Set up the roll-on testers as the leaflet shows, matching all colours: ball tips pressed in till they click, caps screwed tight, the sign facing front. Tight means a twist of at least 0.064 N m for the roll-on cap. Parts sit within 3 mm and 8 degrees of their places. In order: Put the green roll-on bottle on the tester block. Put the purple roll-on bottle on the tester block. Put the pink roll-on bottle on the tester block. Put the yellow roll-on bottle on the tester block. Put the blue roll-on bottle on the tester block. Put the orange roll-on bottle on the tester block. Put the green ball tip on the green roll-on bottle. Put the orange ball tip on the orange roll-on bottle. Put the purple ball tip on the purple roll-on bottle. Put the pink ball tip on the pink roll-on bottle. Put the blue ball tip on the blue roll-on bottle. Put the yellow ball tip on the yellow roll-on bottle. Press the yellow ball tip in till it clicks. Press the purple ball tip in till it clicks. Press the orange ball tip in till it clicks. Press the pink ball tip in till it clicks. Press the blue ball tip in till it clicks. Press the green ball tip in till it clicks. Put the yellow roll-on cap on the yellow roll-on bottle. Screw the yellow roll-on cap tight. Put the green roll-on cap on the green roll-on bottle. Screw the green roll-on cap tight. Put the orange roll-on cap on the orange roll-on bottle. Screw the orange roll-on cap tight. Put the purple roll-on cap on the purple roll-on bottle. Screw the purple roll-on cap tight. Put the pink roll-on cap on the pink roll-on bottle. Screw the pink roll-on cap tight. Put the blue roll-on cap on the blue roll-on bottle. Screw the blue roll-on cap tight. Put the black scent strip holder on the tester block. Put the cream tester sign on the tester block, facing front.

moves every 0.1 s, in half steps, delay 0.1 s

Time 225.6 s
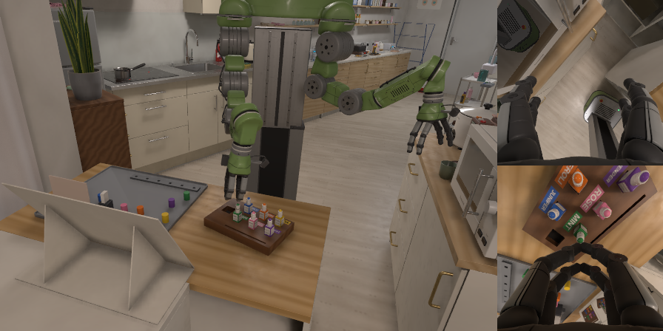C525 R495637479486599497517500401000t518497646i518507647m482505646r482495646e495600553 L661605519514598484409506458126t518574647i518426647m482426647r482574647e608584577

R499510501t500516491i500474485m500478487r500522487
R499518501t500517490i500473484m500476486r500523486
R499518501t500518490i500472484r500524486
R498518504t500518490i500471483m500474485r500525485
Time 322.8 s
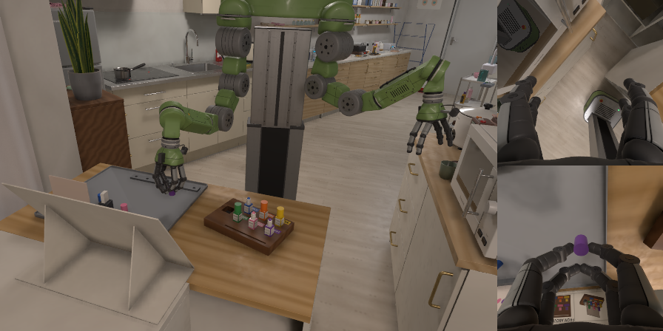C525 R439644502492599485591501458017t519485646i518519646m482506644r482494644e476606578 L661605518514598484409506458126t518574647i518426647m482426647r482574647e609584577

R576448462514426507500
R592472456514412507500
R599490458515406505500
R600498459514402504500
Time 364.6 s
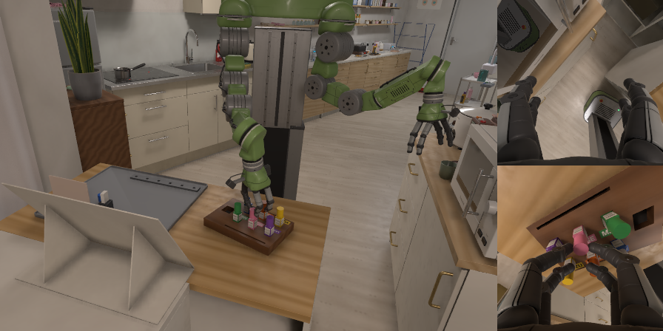C525 R515643473515598509450500586019t518484647i518520647m482516647r482484647e496585544 L661605518514598485409506458126t518574647i518426647m482426647r482574647e608584577

Rm500495500r500505500
Rt500504499i500495499m500497499r500503499
Rt500509497i500488496m500491496r500509496
R499498501500508500500t500514495i500481493m500486493r500514493
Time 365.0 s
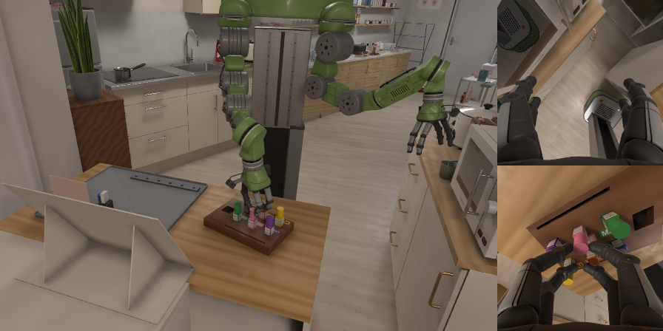C525 R515643473515598509450500586020t518483647i518520647m482511646r482489646e496585544 L661605518514598484409506458126t518574647i518426647m482426647r482574647e608584577

R499498499500522500500i500481492m500486493r500514493
R499498496500544500500t500513495i500481493
R500500494500566500500
R499498493500586500500
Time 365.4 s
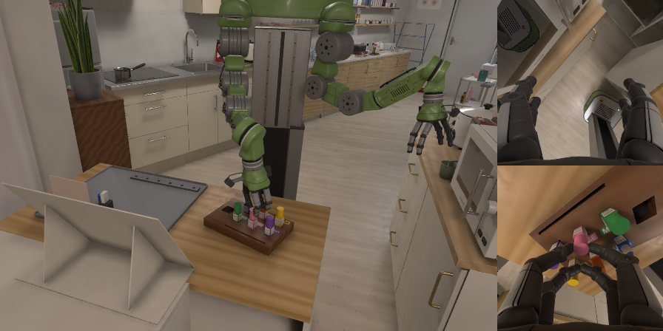C525 R515643472516599506466500594017t518485646i518518646m482506644r482495644e496587545 L661605518514598485409506458126t518574647i518426647m482426647r482574647e608584577

R496498490500602500500
R495498488500610500500
R494500490500612500500
R491500490499614501500
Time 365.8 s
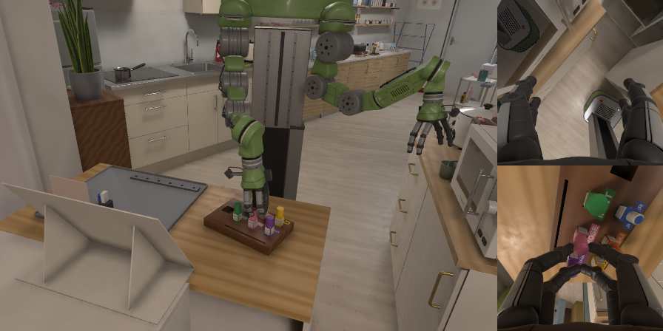C525 R515643469516599494537500593016t518485646i518518646m482506644r482495644e495592549 L661605518514598485409506458126t518574647i518426647m482426647r482574647e608584577

R488500492500614500500
R486498496500614500500
R485498498500614500500
R484498500500612500500
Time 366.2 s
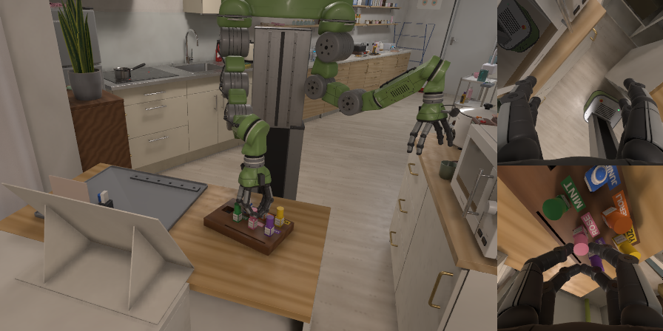C525 R513643467505599484595500532016t518485646i518518646m482506644r482495644e497596552 L661605518514598485409506458126t518574647i518426647m482426647r482574647e608584577

R484498503500612500500
R485498508500614500500
R485498510499614501500
R488500513500614500500
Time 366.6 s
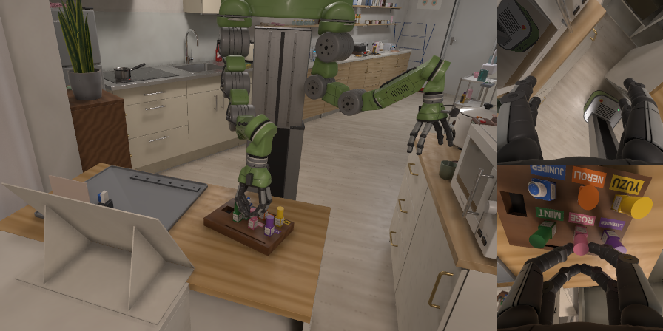C525 R509643467491599486586500449016t518485646i518518646m482506644r482495644e499596550 L661605518514598484409506458126t518574647i518426647m482426647r482574647e608584577

R491500514500614500500
R492498515500612500500
R496498517500612500500
R498498515500602500500
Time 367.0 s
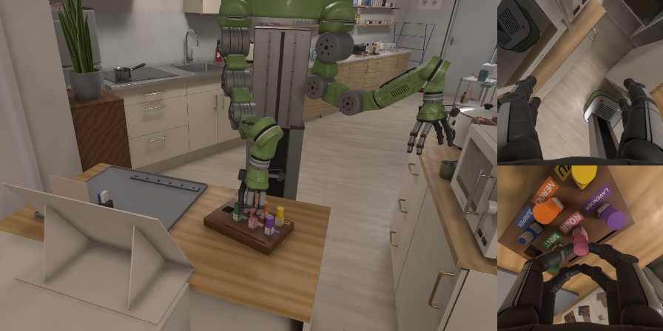C525 R507644470483598497518500402016t518485646i518518646m482506644r482495644e501593546 L661605518514598484409506458126t518574647i518426647m482426647r482574647e608584577

R501498513500582500500
R501498510500554500500
R500498506500524500500
hold
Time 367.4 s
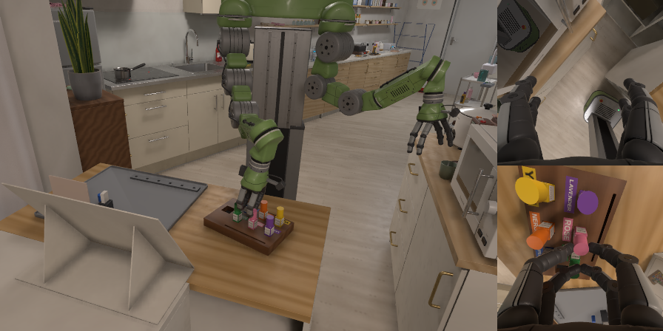C525 R507644473484598508457501410016t518486646i518518646m482506644r482495644e501590543 L661605518514598484409506458126t518574647i518426647m482426647r482574647e608584577

hold
R497498503499496499500t500510496i500486495m500492496r500508496
R497498503499492499500t500503499i500495499m500497499r500503499
R497498500499490501500t500499500i500501500m500501500r500499500
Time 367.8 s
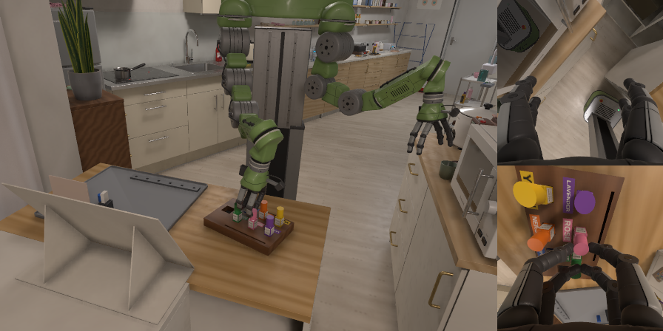C525 R507644473485598508456501410017t518485646i518518646m482506644r482494644e501590543 L661605518514598484409506458126t518574647i518426647m482426647r482574647e608584577

R497498500499490501500t500499500i500501500m500501500r500499500
R497496500500480500500t500498500i500502500m500502500r500498500
R497494500500466500500t500498500i500502500m500502500r500498500
R497492497500444500500t500495500i500505500m500508501r500492501
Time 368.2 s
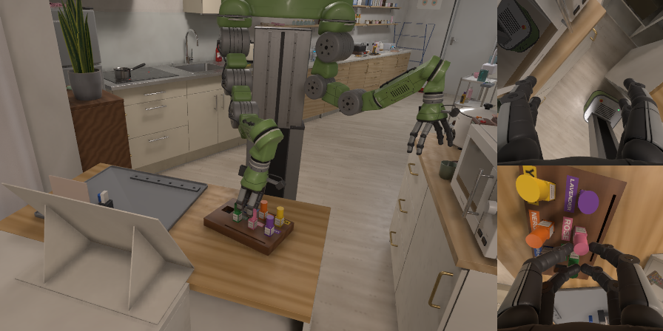C525 R507643472484598506466500406021t518483647i518521647m482508644r482493644e501591543 L661605518514598485409506458126t518574647i518426647m482426647r482574647e608584577

R496490493500424500500t500494500i500506500m500512502r500487502
R499492490500410500500i500503500m500512502r500488502
R499496490500400500500i500499500r500491502
R502498490500396500500m500505501r500495501
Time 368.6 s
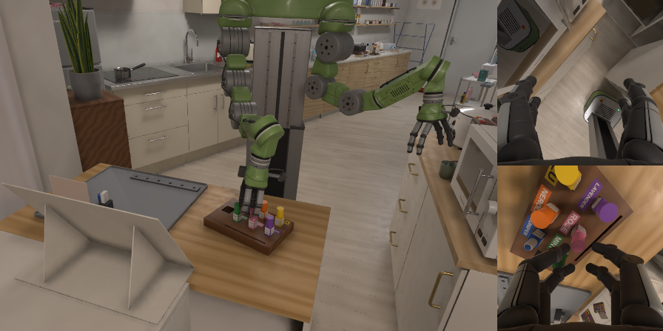C525 R507642470483598497519500402032t518477647i518526647m482518646r482482646e501593546 L661605518514598485409506458126t518574647i518426647m482426647r482574647e608584577

R505500490500394500500
R509500492500394500500
R510498494499394499500
R511498498500394497500
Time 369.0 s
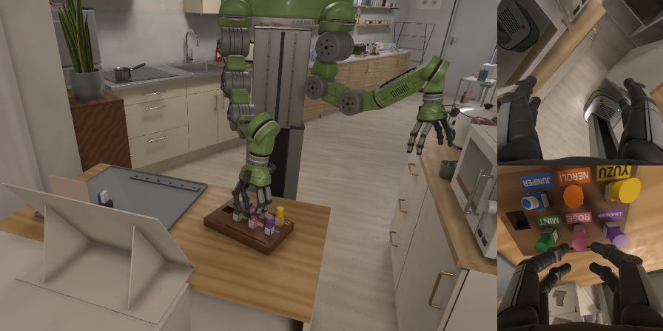C525 R509642467490598486584501445031t518477647i518524647m482523647r482477647e500595550 L661605518514598485409506458126t518574647i518426647m482426647r482574647e608584577

R511498501500394500500
R511500504500394500500
R511500506500394500500
R511500509500394500500
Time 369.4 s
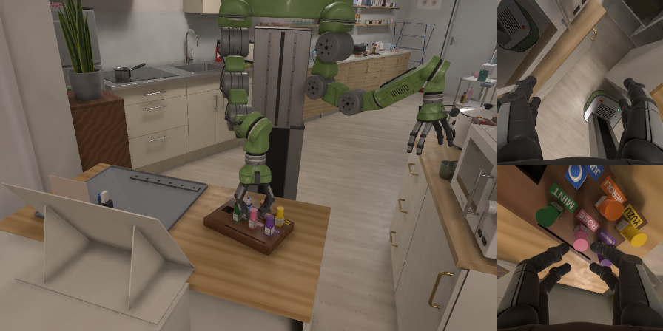C525 R512642466504599483597500523031t518477647i518524647m482523647r482477647e497596551 L661605518514598484409506458126t518574647i518426647m482426647r482574647e608584577

R509498510499394499500
R506498513499394499500
R505498514500394500500
R503498516500394500500
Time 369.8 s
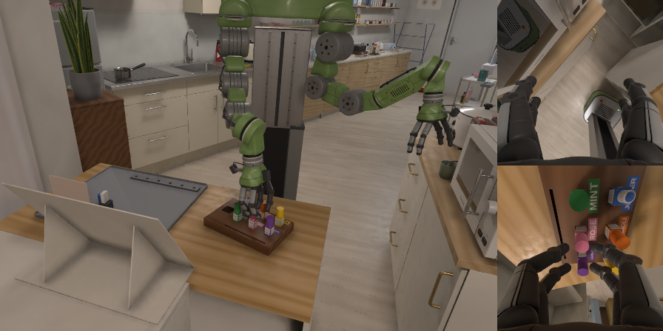C525 R515642468515598491551500586031t518477647i518524647m482523647r482477647e496593550 L661605518514598484409506458126t518574647i518426647m482426647r482574647e608584577

R500498516500394500500
R496502517500392500500
R493504517500398500500
R492504512500416500500
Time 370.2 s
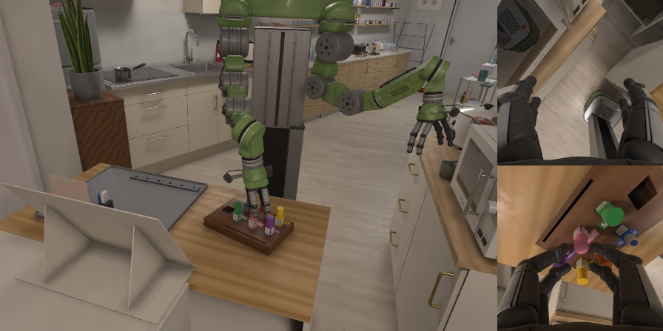C525 R515642472516599505473500596031t518477647i518524647m482523647r482477647e496587545 L661605518514598484409506458126t518574647i518426647m482426647r482574647e608584577

R495504510500438500500
R497502505500466500500e503478492 Le500502497
hold
R497498503
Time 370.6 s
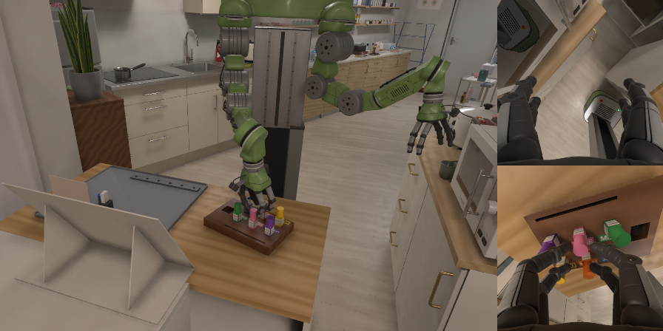C525 R515644473512598512431500573031t518477647i518524647m482523647r482477647e497583543 L661605518514598485409506458126t518574647i518426647m482426647r482574647e608584577

hold
Rt500503500i500496500m500497500r500503500
Rt500506500i500494500m500495500r500505500
Ri500494500m500495500r500505500
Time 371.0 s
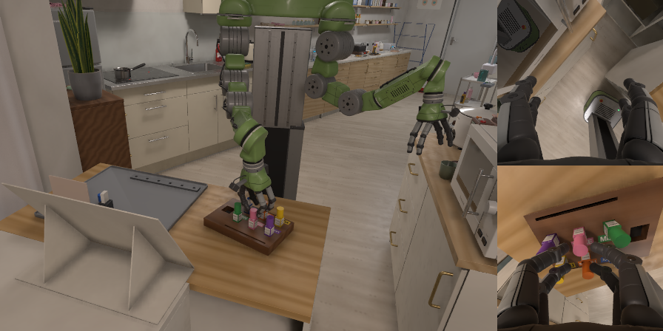C525 R514644473512599512431500573029t518477647i518523647m482523647r482477647e496582543 L661605518514598484409506458126t518574647i518426647m482426647r482574647e608584577

Rt500506500i500494500m500495500r500505500
Rt500506500i500494500m500495500r500505500
Rt500501499i500499499m500495500r500505500
Rt500500499m500495500r500505500
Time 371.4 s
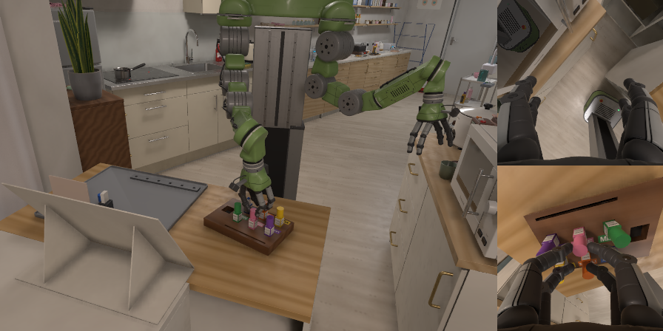C525 R514643473512599512431500573019t518483647i518518648m482516647r482483647e496582543 L661605518514598484409506458126t518574647i518426647m482426647r482574647e608584577

Rm500495500r500505500
Rt500506499i500492498m500495498r500505498
Rt500513496i500482494m500487494r500513494
R500498503499502499500t500515494i500479492m500485492r500515492
